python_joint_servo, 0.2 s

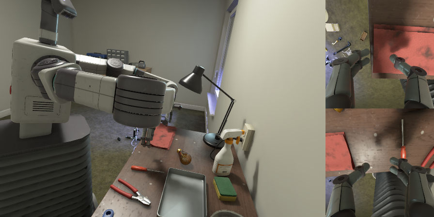R joints 115 72 -116 122 -93 77 8, 417 -275 864, 0 0 -100, -75 -66 0, 45, tips 0 -32 145, 12 30 147, -12 31 147. L joints 97 -8 -121 25 -63 74 -106, 699 -33 805, 0 0 -100, -72 -69 1, 45, tips 0 32 145, 12 -30 147, -12 -30 147. Torso joints 204. Camera 49 -885 1297, 54 77 -35, 83 -54 9
right.servo_j([2.010, 1.249, -2.029, 2.131, -1.621, 1.347, 0.142])
right.gripper.move(0.045)
right.move_thumb(0.000, -0.032, 0.145)
right.move_index(0.012, 0.030, 0.147)
right.move_middle(-0.012, 0.031, 0.147)
left.servo_j([1.688, -0.141, -2.112, 0.430, -1.096, 1.300, -1.854])
left.gripper.move(0.045)
left.move_thumb(0.000, 0.032, 0.145)
left.move_index(0.012, -0.030, 0.147)
left.move_middle(-0.012, -0.030, 0.147)
torso.move(0.204)

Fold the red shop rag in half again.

right.move_thumb(0.000, -0.033, 0.145)
left.servo_j([1.685, -0.146, -2.113, 0.421, -1.097, 1.300, -1.856])
left.gripper.move(0.044)
left.move_thumb(0.000, 0.030, 0.145)
left.move_index(0.012, -0.029, 0.147)
left.move_middle(-0.012, -0.029, 0.147)
